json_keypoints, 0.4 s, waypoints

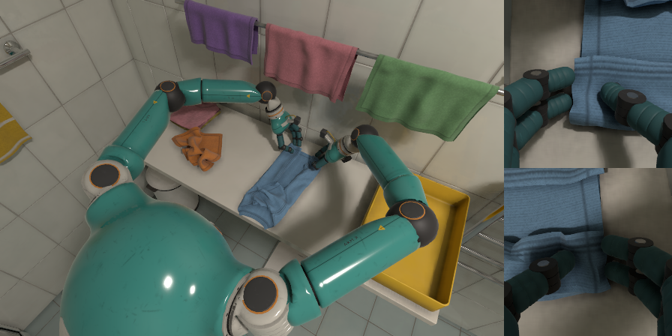R 617 -96 881, 7 51 -86, 100 -5 5, 21, tips 0 -19 145, 12 18 146, -12 20 146. L 624 7 880, 8 -49 -87, -100 -2 -8, 21, tips 0 19 145, 12 -18 146, -12 -20 146. Base. Camera -22 -296 1667, 48 37 -79, 59 -81 -2
{"right": {"points": [608.1, -157.2, 983.6, 596.2, -94.9, 879.8, 637.0, -97.1, 881.8], "thumb": [0.0, -18.6, 144.5], "index": [11.5, 18.3, 145.8], "middle": [-11.5, 20.4, 145.7]}, "left": {"points": [615.1, 65.9, 984.4, 604.0, 6.3, 878.9, 644.5, 7.0, 882.1], "thumb": [0.0, 18.5, 144.8], "index": [11.5, -18.1, 146.1], "middle": [-11.5, -20.3, 146.1]}, "base": [0.0, 0.0, 0.000]}

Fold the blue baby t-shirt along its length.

{"right": {"points": [604.5, -157.8, 980.8, 602.1, -96.3, 877.3, 622.0, -97.3, 878.1], "thumb": [0.0, -5.9, 140.6], "index": [11.5, 7.8, 143.1], "middle": [-11.5, 8.8, 143.5]}, "left": {"points": [610.9, 66.0, 982.4, 609.8, 6.6, 877.6, 629.7, 7.0, 879.1], "thumb": [0.0, 6.9, 140.8], "index": [11.5, -7.4, 143.1], "middle": [-11.5, -8.0, 143.2]}}
